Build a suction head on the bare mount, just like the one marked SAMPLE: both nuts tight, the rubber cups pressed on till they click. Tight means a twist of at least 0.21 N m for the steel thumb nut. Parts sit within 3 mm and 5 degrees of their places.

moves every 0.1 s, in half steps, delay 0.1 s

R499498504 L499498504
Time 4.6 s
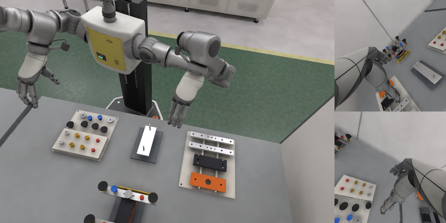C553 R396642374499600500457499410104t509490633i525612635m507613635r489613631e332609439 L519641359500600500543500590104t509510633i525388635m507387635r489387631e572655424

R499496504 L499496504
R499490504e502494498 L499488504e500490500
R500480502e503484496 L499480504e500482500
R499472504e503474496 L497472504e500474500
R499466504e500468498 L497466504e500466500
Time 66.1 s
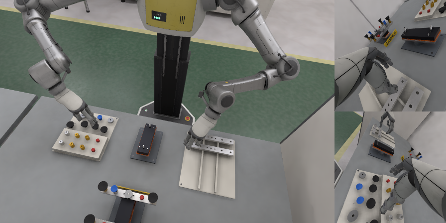C553 R418683378501600500583499445104t509490633i526612635m506613635r489543572e362611468 L542692357500600500562500579063t512489634i526410636m507410636r489456571e635639421

L561506500500464498500e515508533
L561506498498464498500e512510535
L561506498498464498500
L557512499500466498500
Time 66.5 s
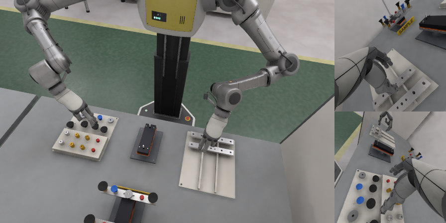C553 R418683378501600500583499445104t509490633i526612635m506613635r489543572e362611468 L555693357500600500538500593063t512489634i526410636m507410636r489456571e639641430

L539530498500476498500
L518542499500488500500
L506530499
hold
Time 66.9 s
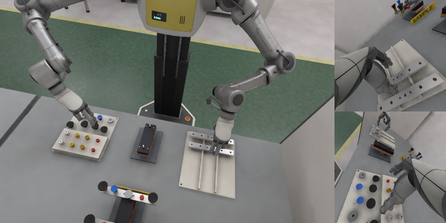C553 R418683378501600500583499445104t509490633i526612635m506613635r489543572e362611468 L564699356500600501520499598063t512489634i526410636m507410636r489456571e639645436

hold
hold
hold
L500516502t500498500i500502500m500502500
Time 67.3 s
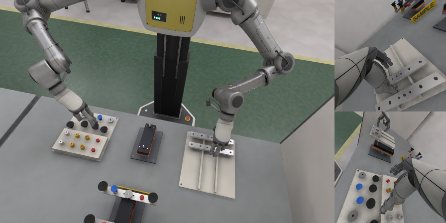C553 R418683378501600500583499445104t509490633i526612635m506613635r489543572e362611468 L564700356500600501520500598063t512489634i526410636m507410636r489456571e639645436

L498534502t501494500i500505500m500506500
L498532502t501491501i500508500m500509500
L498522502t501495501i500505500m500506500
L500514502t501497500i500505500m500506500
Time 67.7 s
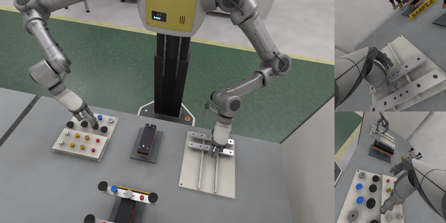C553 R418683378501600500583499445104t509490633i526612635m506613635r489543572e362611468 L564706356500600501520499598049t513482634i526416636m507417636r489456571e637648438

L500508502t501496500i500505500
Lt500493499i499504500m500504499
L500500502t500499500i500501500m500501500
Lt500499500i500501500m500501500
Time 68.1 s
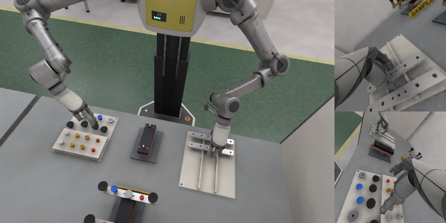C553 R418683378501600500583499445104t509490633i526612635m506613635r489543572e362611468 L563708356500600501520499598039t514476634i525421636m507422635r489456571e636649438

Lt500501500m500499500
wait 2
Lt501497500i500504500m500504500
L502500500t501495500i500505500m500505500
Li500505500m500505500
Lt501496500i500506500m500505500
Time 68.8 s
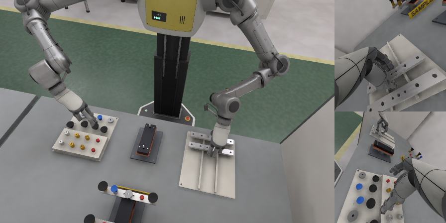C553 R418683378501600500583499445104t509490633i526612635m506613635r489543572e362611468 L563708356500600501520499598034t514475634i526425636m507424635r489456571e636649438

Lt501496500i500505500m500505500
Li500506500m500505500
Lt501496500i500503500m500505500
Lt500499500m500501500
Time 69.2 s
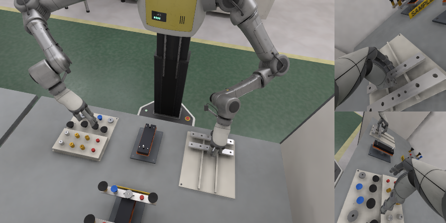C553 R418683378501600500583499445104t509490633i526612635m506613635r489543572e362611468 L563708355500600501520500598024t515471634i526431636m507431636r489456571e636649438

Lt501491498i499505498m499503498r500500499
Lt502482495i498509497m499507497r500500497
Lt502477492i498512496m499510495
Lt502478493m500510496r500500497
Lt502478493i498513496m500511496r500500497
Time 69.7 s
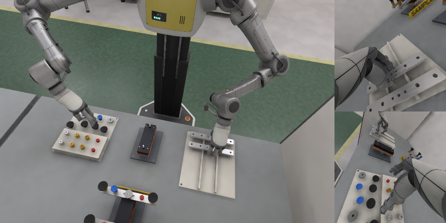C553 R418683378501600500583499445104t509490633i526612635m506613635r489543572e362611468 L563709356500600501520499598021t515469634i525432636m506432635r489456569e636649438

Lt502478493r500500497
L500496502t502478493r500499497
L502494502t502478493m499510496r500499497
L495476503t502477493r500499497
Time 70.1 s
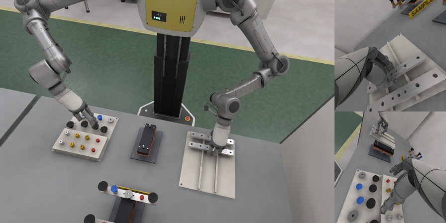C553 R418683378501600500583499445104t509490633i526612635m506613635r489543572e362611468 L563709356500600501520499598021t515469634i525432636m507432635r489456565e636649438

L483448507t502477493r500499497e504486478
L457438513t502477493e489496468
L425450524t501478493r500499498e462520463
L404460529t501478493r500499499e438538459
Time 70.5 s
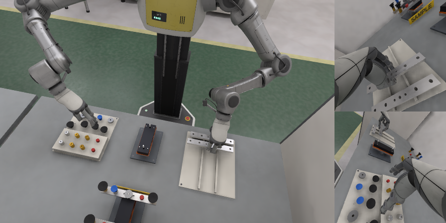C553 R418683378501600500583499445104t509490633i526612635m506613635r489543572e362611468 L559700357500600500520500598020t515469634i525432636m507432635r489455561e636648435

L398464529t501478493e426542457
L398466529t501478493e418540456
L400466530t501478493e414536457
L400466528500500500500t501478493e408532456
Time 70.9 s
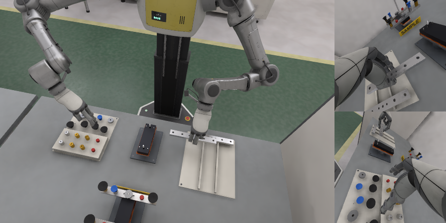C553 R418683378501600500583499445104t509490633i526612635m506613635r489543572e362611468 L537692363500600500520500598021t515469634i525432636m507432635r489454560e621657427

L400464526t501478493e402528455
L400464526t501478493e398522457
L398464529t501478493e393518460
L399466532t501478493e390512465
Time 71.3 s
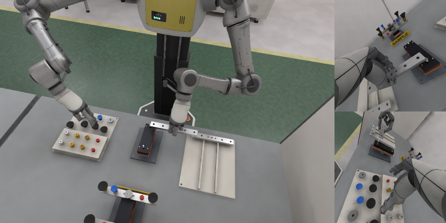C553 R418683378501600500583499445104t509490633i526612635m506613635r489543572e362611468 L515685368500600500520500598021t515469634i525432636m507432635r489454560e601663418

L401468532t501478493e391506474
L420486527t501478493e415504486
L450518518t500478493i499512496e455506501
L479532507t500478493
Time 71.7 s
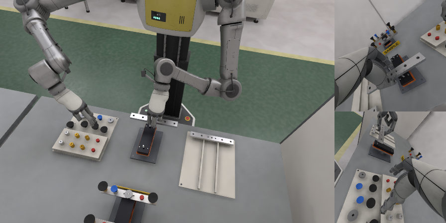C553 R417683378501600500583499445104t509490633i526612635m506613635r489543572e362611468 L494680374500600500520500598021t515469634i525432636m507432635r489454560e579665413

L498526502t500478493
L504516501t500478493
L504508501t500477493
Lt500477493
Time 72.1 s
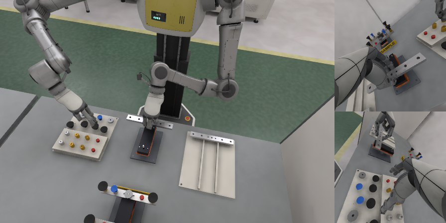C553 R418683378501600500583499445104t509490633i526612635m506613635r489543572e362611468 L491686375500600500520500598020t515469634i526433636m507432635r489454560e577667414

Lt500478493
Lt500477492
Lt500477492
Lt500477492
L502502500500498500500t500478493
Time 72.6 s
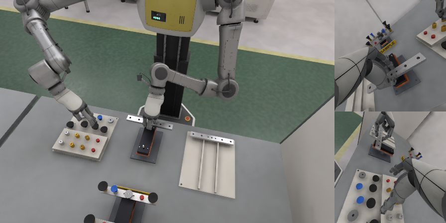C553 R417683378501600500583499445104t509490633i526612635m506613635r489543572e362611468 L491686375500600500520500598020t515469634i526432636m507432635r489454560e578667415

L502506498500494500500t500478493
L502506498500494500500t500478493
L502502500t500478493
L502500502t500478493
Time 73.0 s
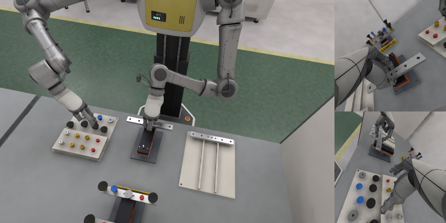C553 R417683378501600500583499445104t509490633i526612635m506613635r489543572e362611468 L491688374500600500517500599020t515469634i526433636m507432635r489454560e577667415

L504498503t500478493
L506498503t500478493
Lt500478493
Lt500478493
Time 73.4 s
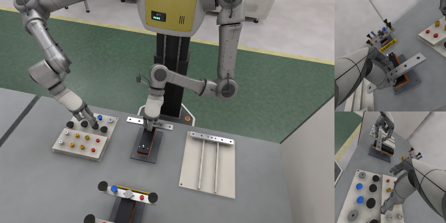C553 R417683378501600500583499445104t509490633i526612635m506613635r489543572e362611468 L491688374500600500517500599020t515469634i526433636m507432635r489454560e577667416

L502498502t500478493
Lt500478493
L500498502t500478493
L500500502t500478493
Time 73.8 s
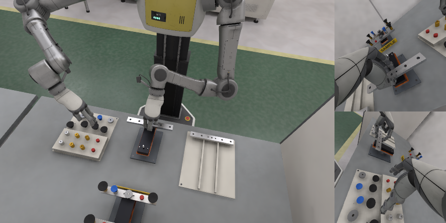C553 R417683378501600500583499445104t509490633i526612635m506613635r489543572e362611468 L491688375500600500517500599020t515469634i526433636m507432635r489454560e577667416

Lt500478493
L502500500t500478493
L502504500t500478493
L504504503t500478493
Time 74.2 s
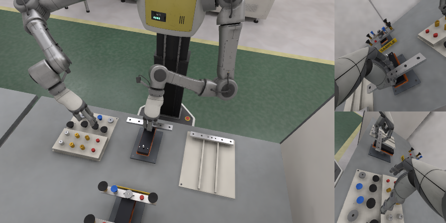C553 R417683378501600500583499445104t509490633i526612635m506613635r489543572e362611468 L491689374500600500517500599020t515469634i526433636m507432635r489454560e577668416

L504500503t500478493
Lt500478493
Lt500478493
Lt500478493
L502502500t500478493
L502508502t500478493
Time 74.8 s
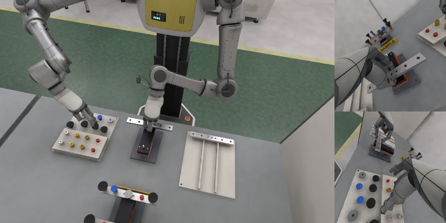C553 R417683378501600500583499445104t509490633i526612635m506613635r489543572e362611468 L491689374500600500517500599020t515469634i526433636m507432635r489454560e577668416

L504508503t499478493
L502504500t499478493
L502502500t499478493
L504500501t499477492
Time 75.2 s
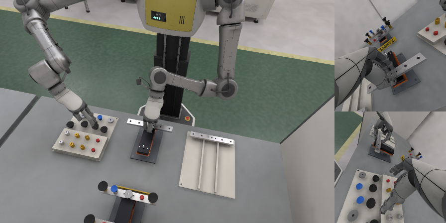C553 R417683378501600500583499445104t509490633i526612635m506613635r489543572e362611468 L491691374500600500517500599020t515469634i526433635m507432635r489454560e578668417

Lt499477492
Lt499477492
L504500503t499478493i497512496
L503500505t499478493
